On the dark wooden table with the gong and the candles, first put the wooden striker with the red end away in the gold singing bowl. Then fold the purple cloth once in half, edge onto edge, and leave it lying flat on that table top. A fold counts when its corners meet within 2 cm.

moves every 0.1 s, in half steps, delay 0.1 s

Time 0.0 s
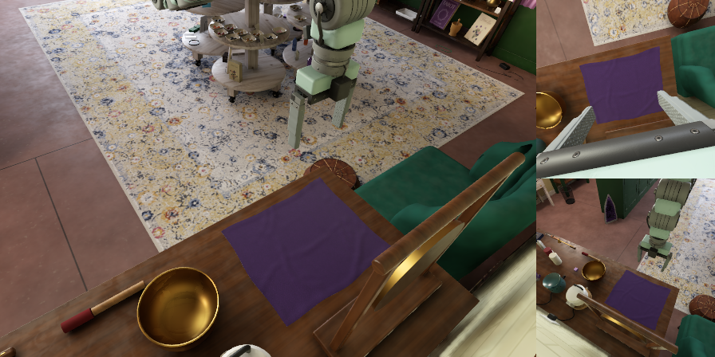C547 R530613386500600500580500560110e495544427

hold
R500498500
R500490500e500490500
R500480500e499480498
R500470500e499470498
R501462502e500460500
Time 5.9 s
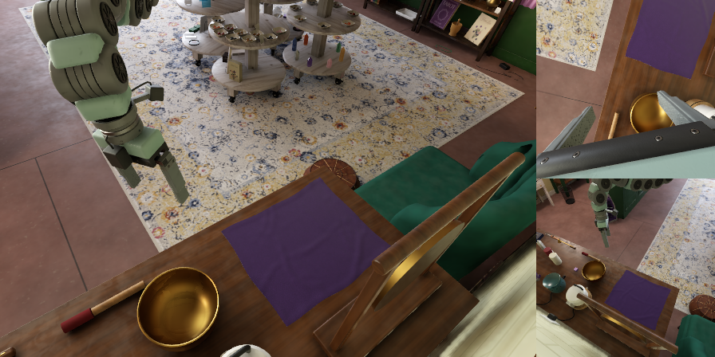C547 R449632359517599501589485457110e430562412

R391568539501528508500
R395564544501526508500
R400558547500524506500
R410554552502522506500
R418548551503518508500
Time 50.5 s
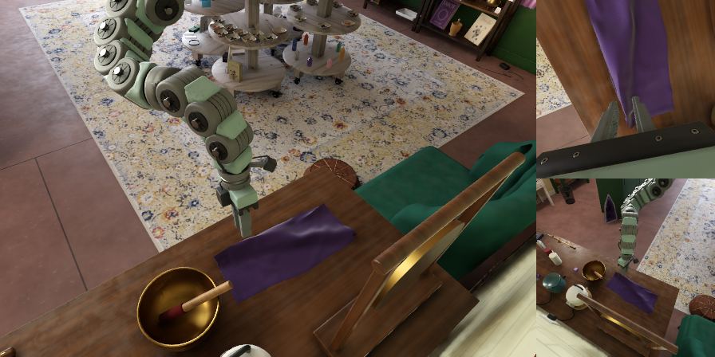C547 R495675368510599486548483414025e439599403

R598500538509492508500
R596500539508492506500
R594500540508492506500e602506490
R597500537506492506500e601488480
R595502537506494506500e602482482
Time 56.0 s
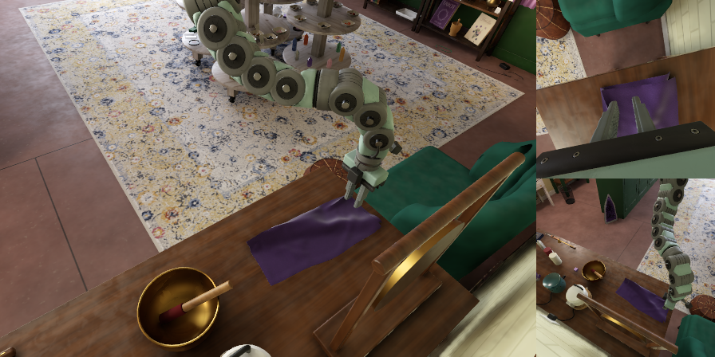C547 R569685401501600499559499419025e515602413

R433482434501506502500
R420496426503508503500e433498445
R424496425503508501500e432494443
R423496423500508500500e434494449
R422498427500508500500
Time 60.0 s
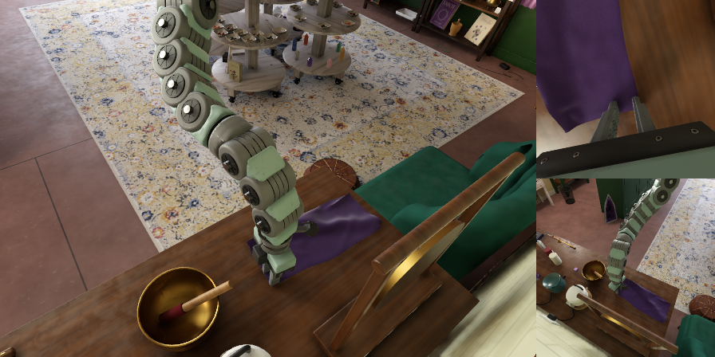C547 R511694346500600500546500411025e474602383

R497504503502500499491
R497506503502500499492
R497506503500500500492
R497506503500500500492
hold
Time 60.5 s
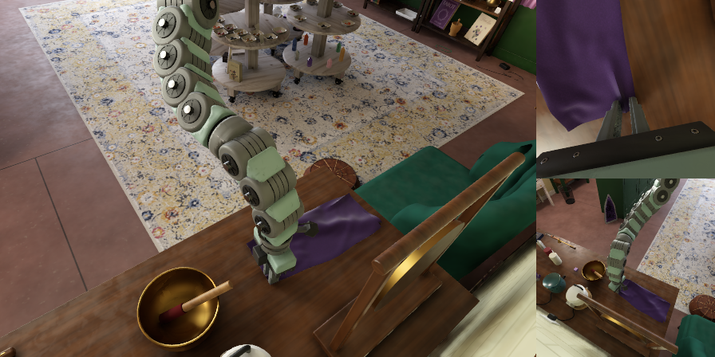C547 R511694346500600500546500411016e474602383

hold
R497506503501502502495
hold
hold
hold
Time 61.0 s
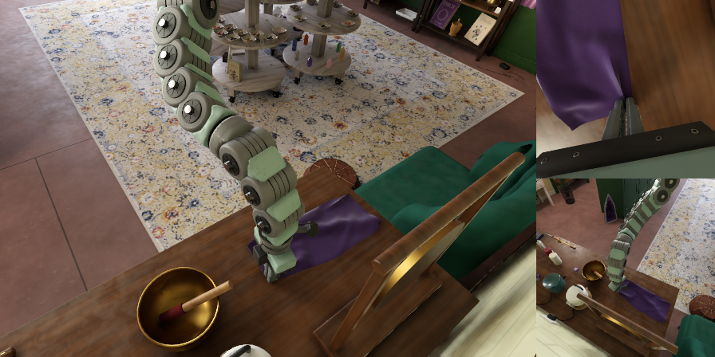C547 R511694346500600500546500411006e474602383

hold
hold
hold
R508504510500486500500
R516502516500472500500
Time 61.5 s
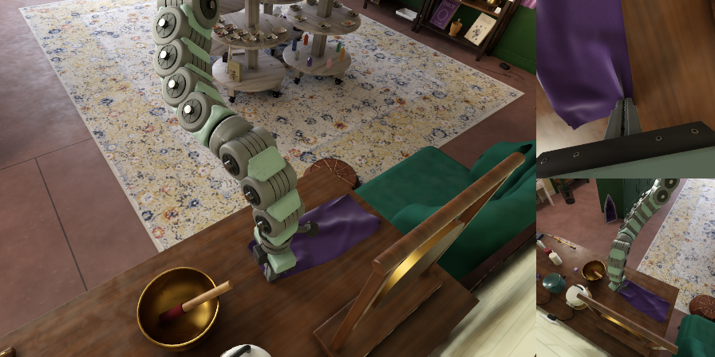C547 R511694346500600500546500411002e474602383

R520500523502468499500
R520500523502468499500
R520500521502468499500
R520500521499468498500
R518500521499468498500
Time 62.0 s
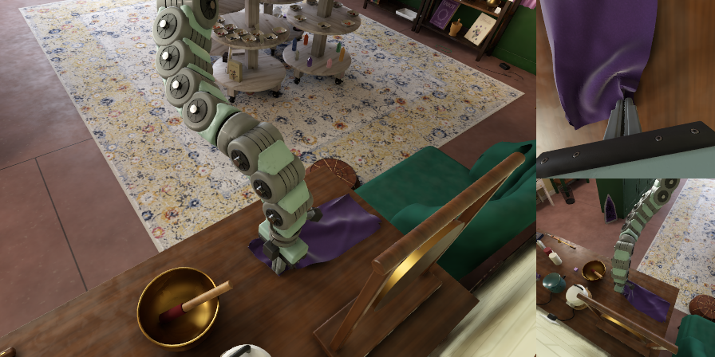C547 R516694352500600500570500428002e476603385

R517500524500468500500
R518500521500468500500
R515500520500470500500
R506500513500482500500
R502500506
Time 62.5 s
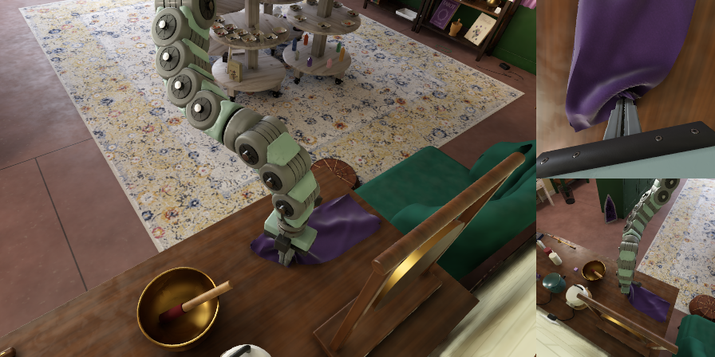C547 R520694357500600500587500450002e477604388

hold
hold
R503500509502488499500
R507498521502476499500
R508496525500470500500
R507496525501472502500
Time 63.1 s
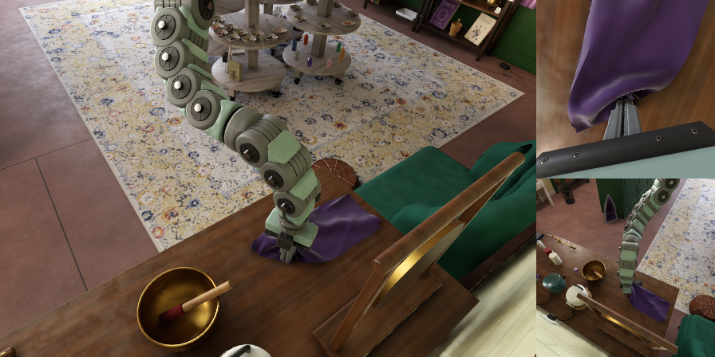C547 R521693360501600500591500458002e477604389

R505498526501474502500
R505500526500474500500
R502502525502476499500
R501500521502480499500
R502498512500488500500
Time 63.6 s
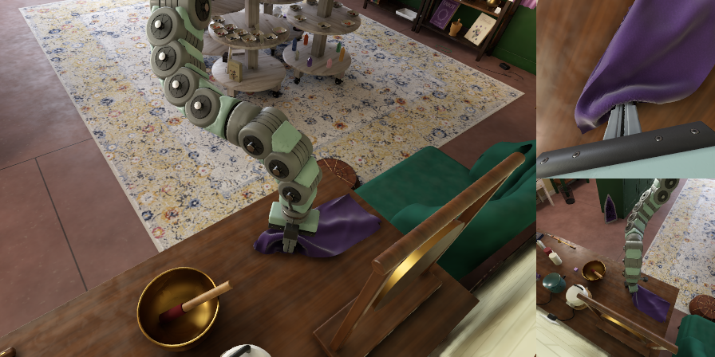C547 R522693366500600500598500481002e476605391

hold
R502500499
hold
R499500498
R500500487500512500500
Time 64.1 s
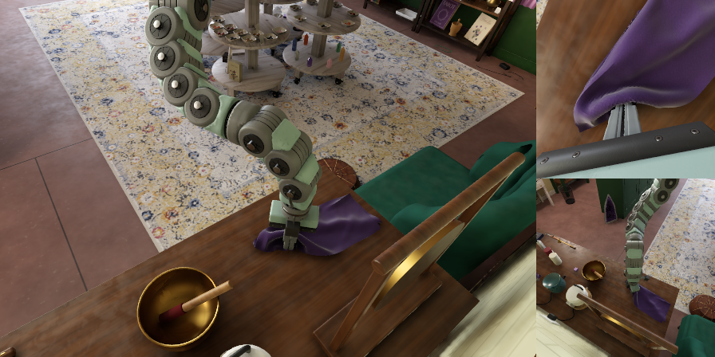C547 R523693368500600500599500487002e475605392

R500500475500524500500
R500500468500530500500
R497500467498532501500e509492484
R493500468498532501500
R492500471498530501500
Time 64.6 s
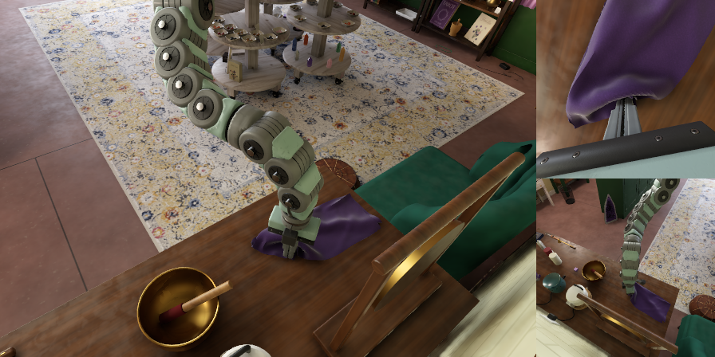C547 R522693361500600500593500464002e478604389

R491500474500530500500
R491500474500530500500
R493500473500528500500
R494500477500526500500
R497498484498516501500
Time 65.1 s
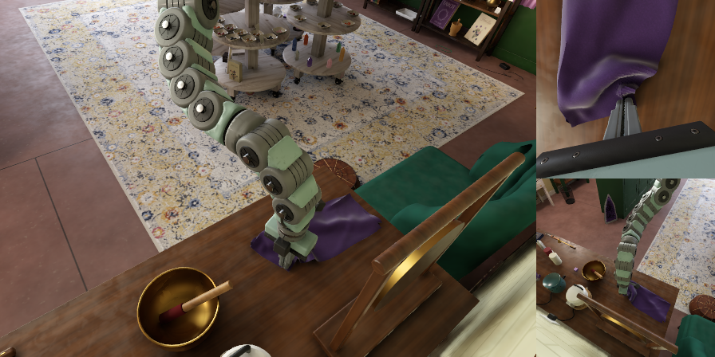C547 R520693354500600501581501441002e479603386

hold
hold
hold
R490482495499512498500
R480464492499522498500
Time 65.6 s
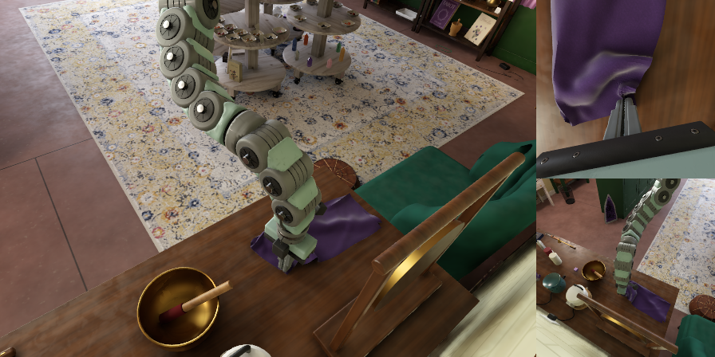C547 R520693352500600500577500436002e479603386

R474456492502526499500
R477454500502530499500
R479452507502530499500
R480454522503530501500
R486458534503528501500
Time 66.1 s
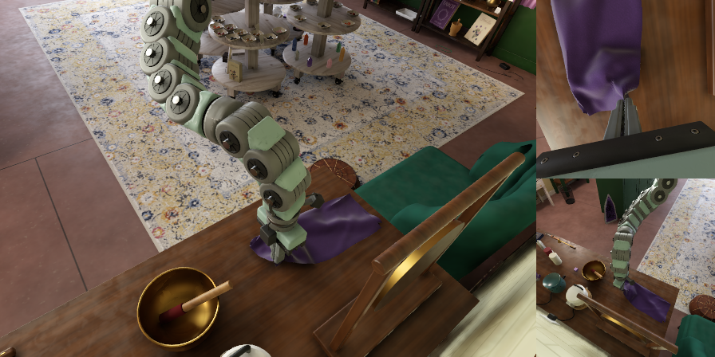C547 R514680353501600499559499419002e469599384

R489464542503526501500e474488509
R491470548503526501500e475484508
R493474549503526501500e477482508
R497484552502526499500e480486509
R495496553502526499500e480490511
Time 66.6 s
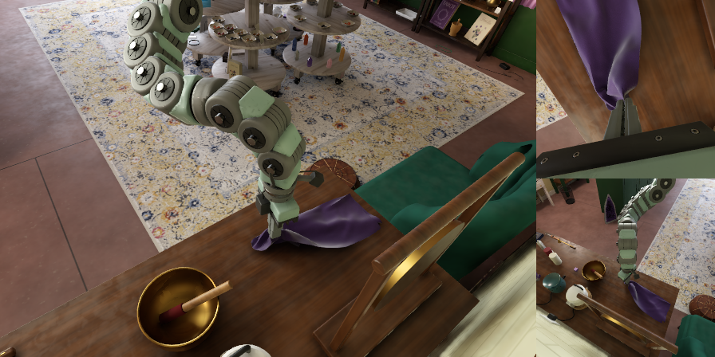C547 R512672364501600499538499408002e462596387

R493508553503524501500e485502518
R495514548502522499500
R496516544502522499500
R496516537502520499500
R498510524502512499500
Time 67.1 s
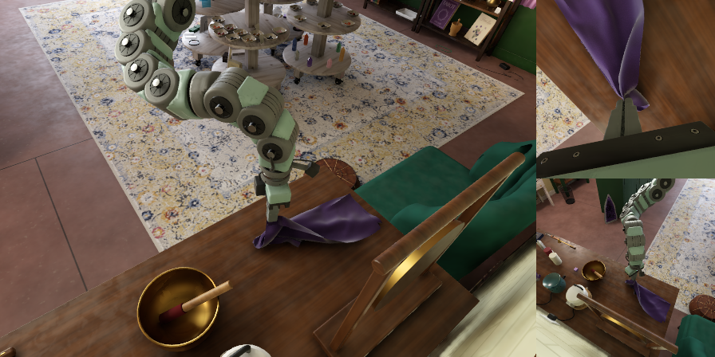C547 R510674377501600500518500402002e458597392

R499504509
hold
hold
hold
R495510510492492496500
R487520519485484493500
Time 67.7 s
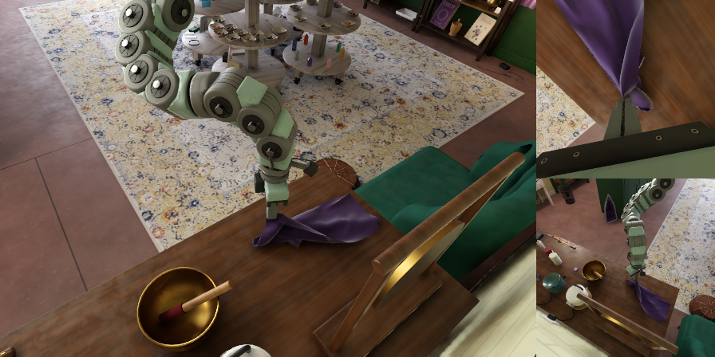C547 R510675379501600500515500401002e457598395

R484528527482480489500
R484528527482478489500
R488526525482480489500e452514546
R489526523484482491500e456516545
R489528518487486492500e465520539
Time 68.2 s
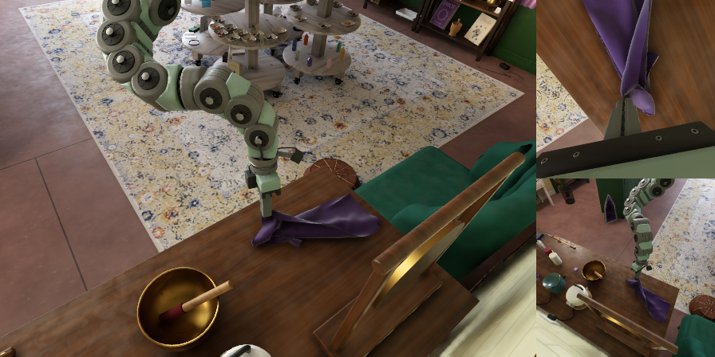C547 R507681385509598485531483406002e446600404

R492526513487488492500e467524541
R493524511489490493500e473524539
R493526511490492495500e476522534
R494524508490492495500e479520531
R494520508490492495500e480518528
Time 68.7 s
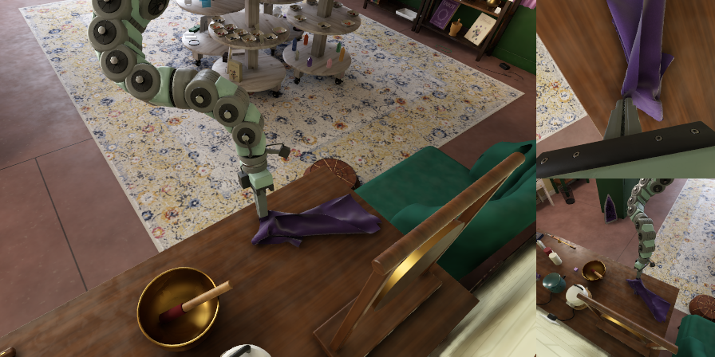C547 R505688389517596476539471412002e439606414

R496512506e487510517
Re494504506
hold
hold
R500498500500500500532
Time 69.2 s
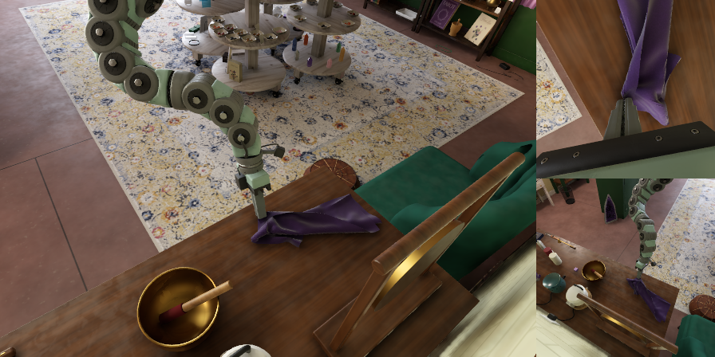C547 R504691390520594473541467415002e436609418

R500496500e499504511
R500494500e499508517
R501494502e500508519
R500494500e499502511
R500496500e499498503
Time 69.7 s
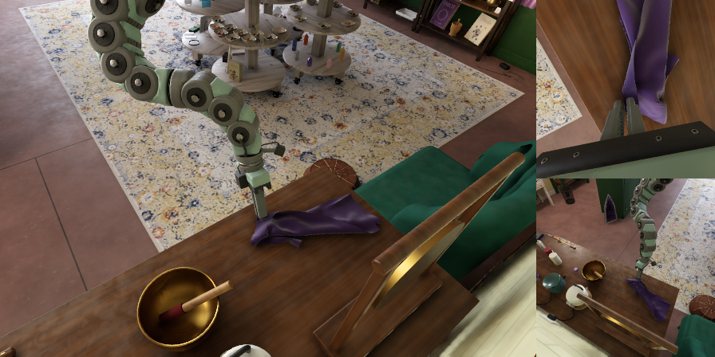C547 R504690390520594473541467415012e436610421

R499496498
R500496500
R500496500
hold
hold
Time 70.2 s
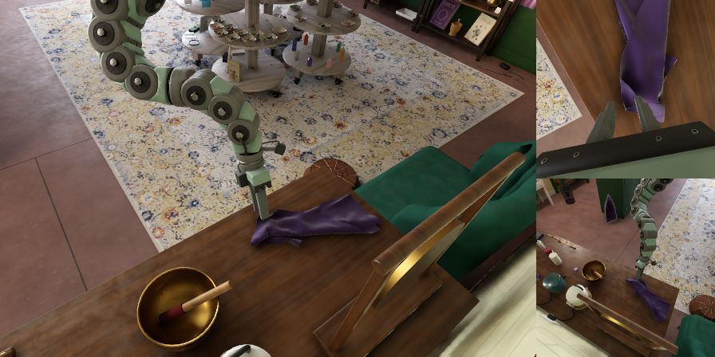C547 R504689390520594473541467415034e436609421

hold
R500478500502488506487
R499456503506476513500
R500450500508468516500
R504456499505466515500e520462453
R508468493505464513500e522468452
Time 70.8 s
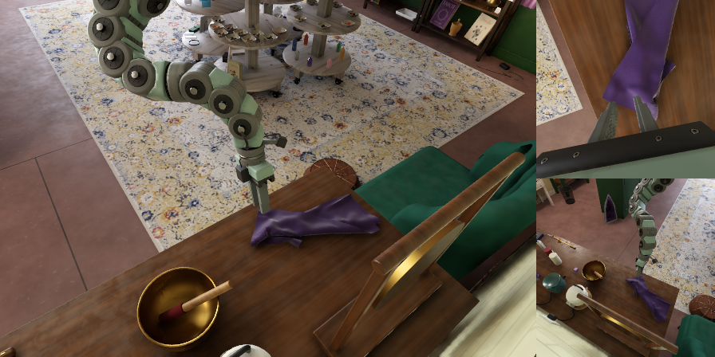C547 R504682390517596478555473421026e438604416

R512476492504462511500e522472454
R515482488501462510500e524474458
R514486487501464510500e526488470
R516492486501464508500e525500479
R516496486501462508500e524498477
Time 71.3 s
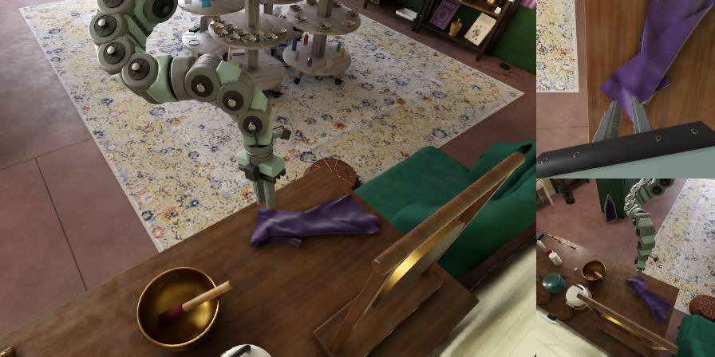C547 R507675388513598485580481444021e443597405

R518498483500462506500e524490471
R519496483500462506500e524494477
R518498485500462506500e525504485
R518498485500464506500
R518500483500464506500
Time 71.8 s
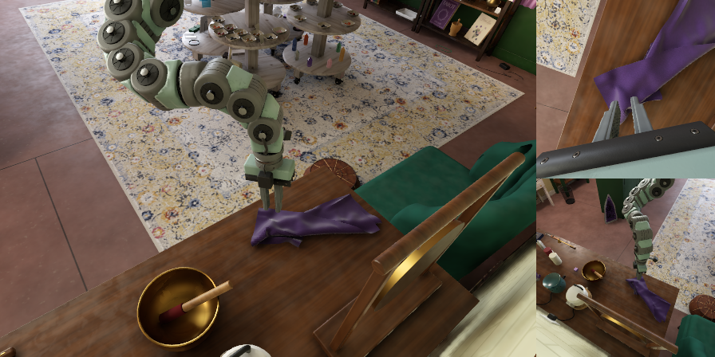C547 R512675384511599490596487475021e449597400

R519498483499462504500
R520496485499462504500e526498485
R516498486500462506500e528504488
R516500484500462506500
R516500484498462507500
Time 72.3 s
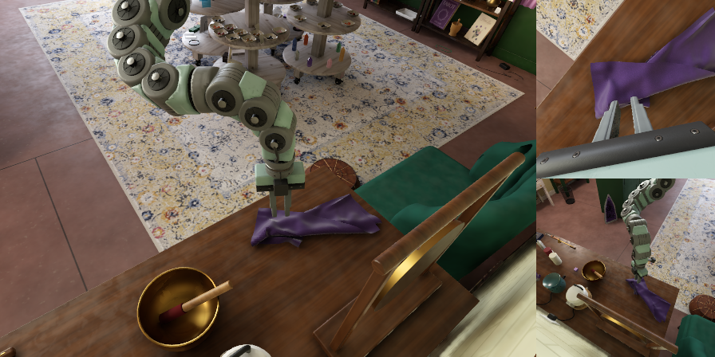C547 R517674380509599494599492509021e456596394

R518496483498464507500
R518498483500464506500
R515500482500462506500
R516504486499462504500
R517506488499462504500
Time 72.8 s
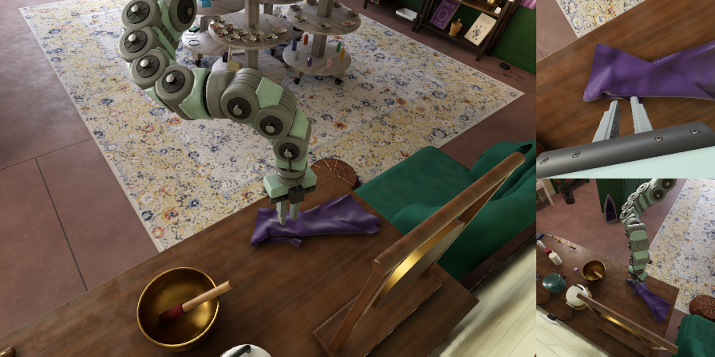C547 R521674375505600497590497543021e464594390

R514510487499462504500
R516512486499462504500
R517518488499464504500
R517522488501464502500
R518524490501462502500
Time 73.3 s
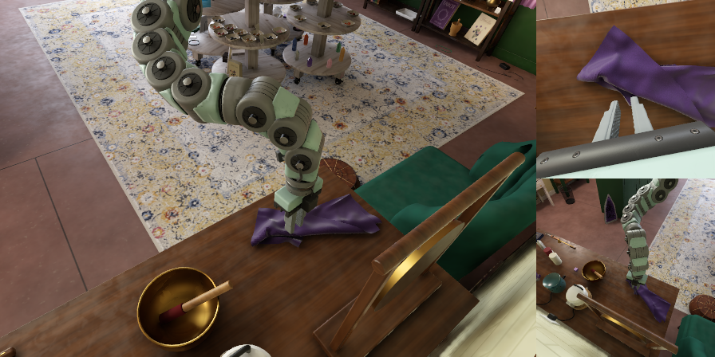C547 R525678372501600498571500571021e472594388

R513526487501462502500
R514524491501466502500
R506516494499480503500
R504506499498492501500
R500500500
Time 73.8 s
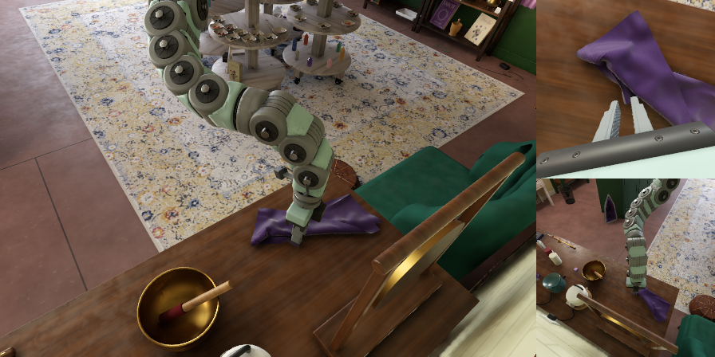C547 R529684369500600500547500588021e479596388

hold
hold
hold
R500518500
R502534499
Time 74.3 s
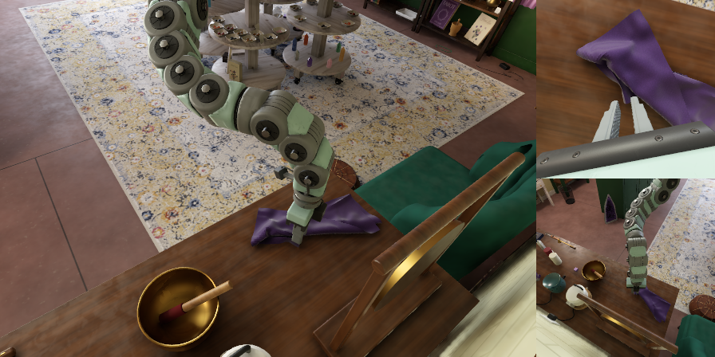C547 R529684369500600500546500589021e479596388

R500538500
R499530498
R501522497
R502516499
hold
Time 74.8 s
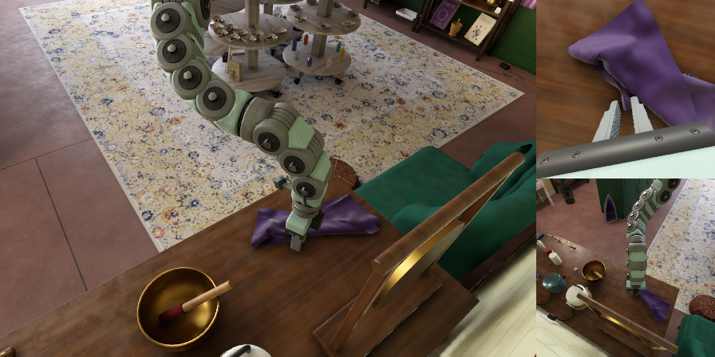C547 R529693369500600500546500589021e481601390

R498504501
hold
hold
hold
R500500500500500500479
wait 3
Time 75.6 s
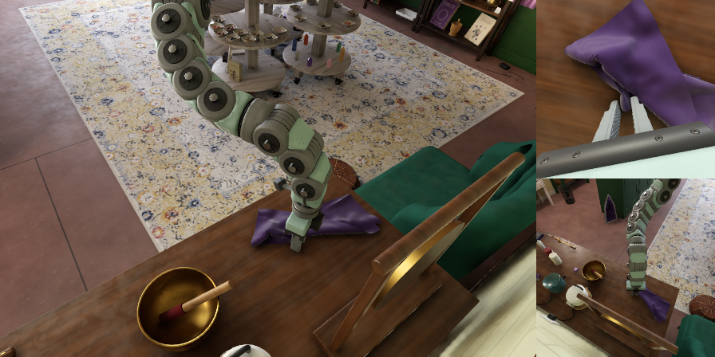C547 R529693369500600500546500589021e481601390

hold
hold
hold
hold
R495484491500506500500e494484489
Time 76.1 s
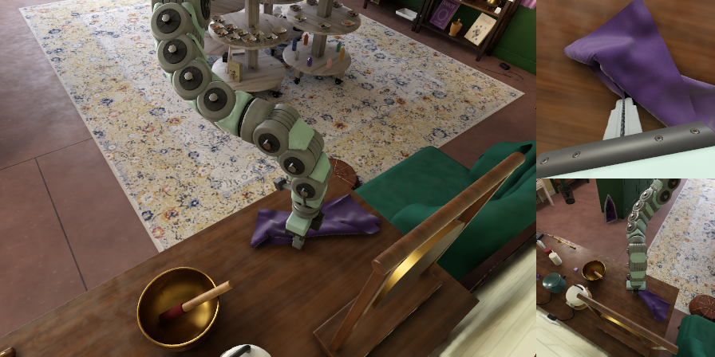C547 R529693369500600500546500589002e481601390

R492468484500510500500
R490458478500512500500
R492456482502514499500
R491454480502514499500
R490456478503514501500
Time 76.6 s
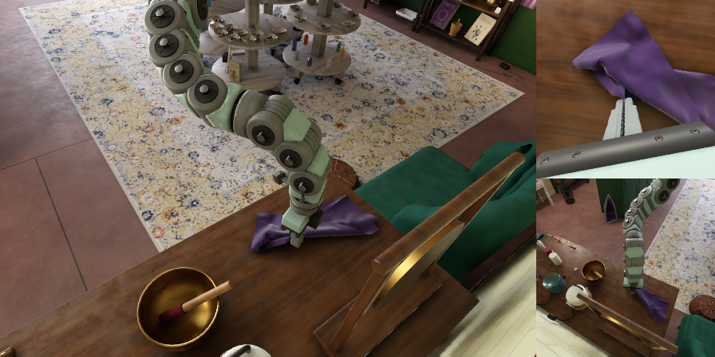C547 R527684365501600499555500584002e478596387

R485460475503516501500e490484484
R485460474500516500500e487486486
R481464470500516500500e482484485
R476472468502516499500
R469480466502516499500
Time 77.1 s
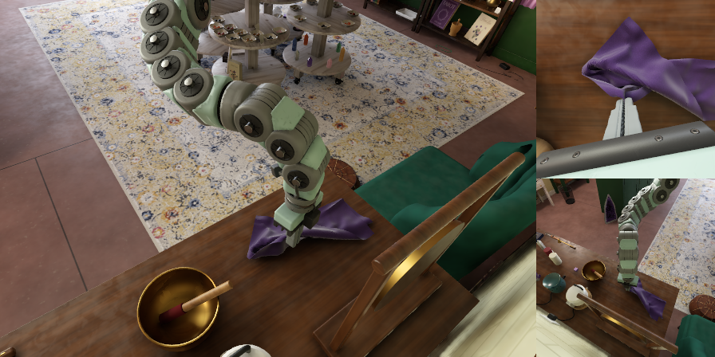C547 R522673358500600500566500575002e474591383

R466484467501514502500
R466484467501514502500e480500490
R466484467500516500500
R468486469500514500500
R471488472500512500500
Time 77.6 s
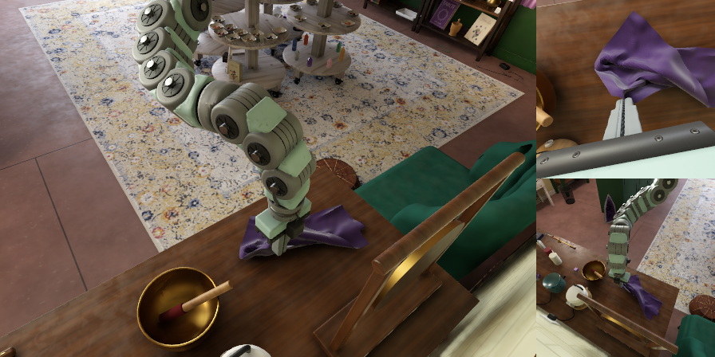C547 R513669349501600501575499566002e468589379

R483490482500508500500
R494496494
hold
hold
hold
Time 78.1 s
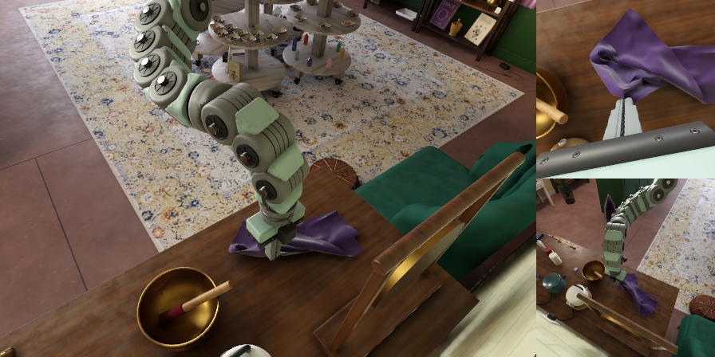C547 R510668346500600501578499562002e466588378

hold
R511484494498502501500
R521466488
R528458484498502501500
R528462484501504502500
R529470486
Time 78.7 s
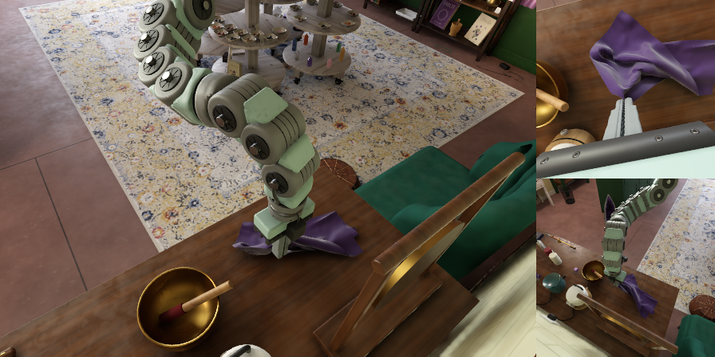C547 R515661344500600499579500561002e469585376

R526474485500504500500
R516484490
hold
hold
hold
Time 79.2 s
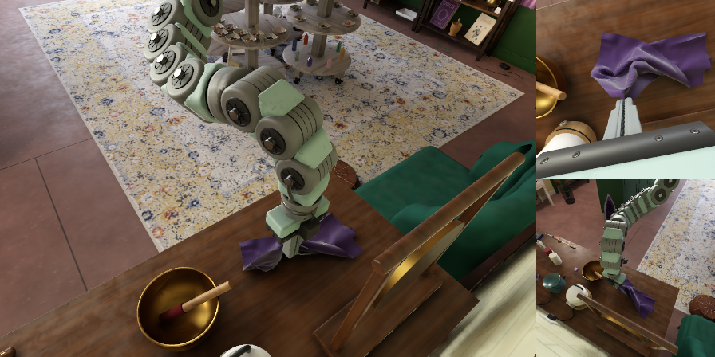C547 R519656342500600500580500559002e475582374

hold
hold
hold
R490514489496500501500
R481528475492500503500
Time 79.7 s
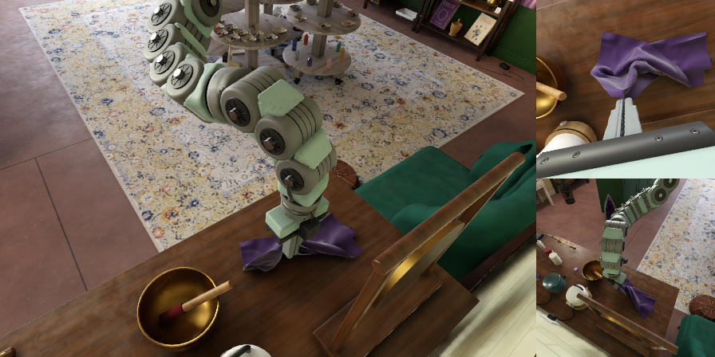C547 R519657341500600499580500560002e475582374

R475536470490500501500
R478536467487500500500
R481536464485500501500
R486536465486500503500
R488538464485498501500
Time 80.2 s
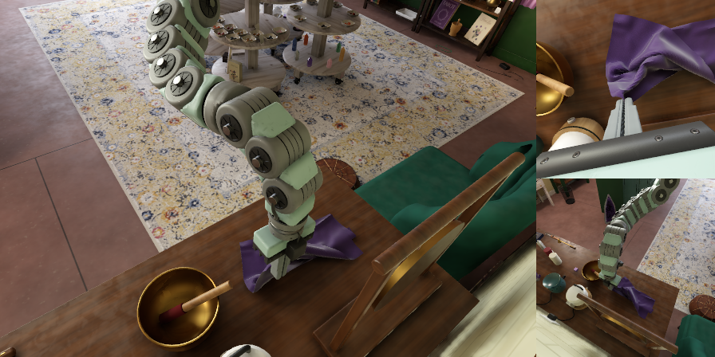C547 R513666333498600491580507559002e473586375

R491538463484498501500
R493538462484498501500
R496538463486498503500
R495536468486498503500
R497534473485498501500
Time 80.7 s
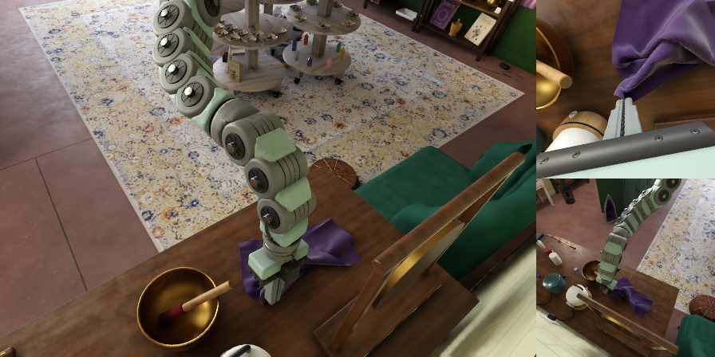C547 R511677324496598480579515559002e476592378

R499532477487498500500
R501530478490498501500
R501528483490498501500
R503526484491498499500
R499526485492498501500
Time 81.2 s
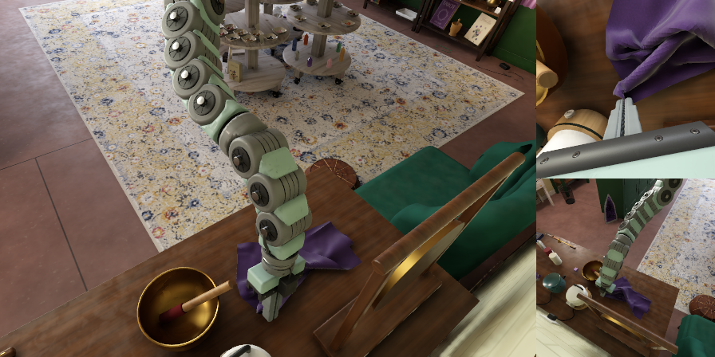C547 R510686318495596471578521559002e480597380

R501526485492498501500
R504524486492500501500
R502524487492500501500
R501514491
hold
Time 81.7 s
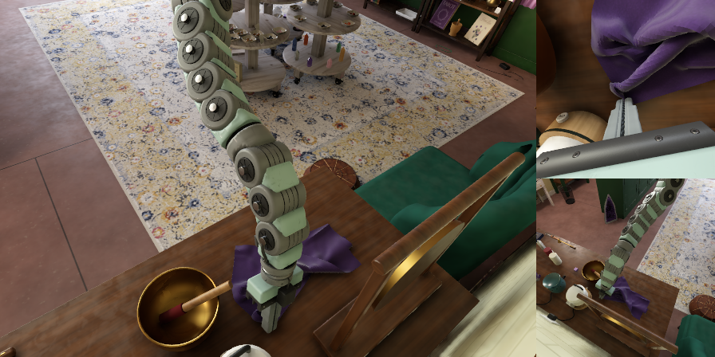C547 R510692315495594466578525558002e485600382

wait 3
R502500499500500500522
R503498501
hold
R501498502
R503498501
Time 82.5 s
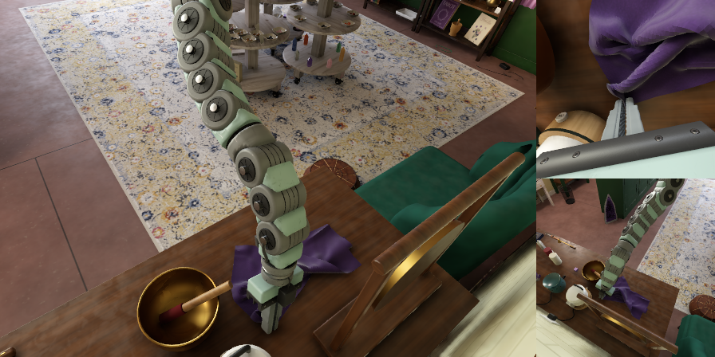C547 R510692315495594465577525558010e485600382

R503494501
R504474507503502497500
R506454513509504495500
R503444520512512492500
R507444532513520489500
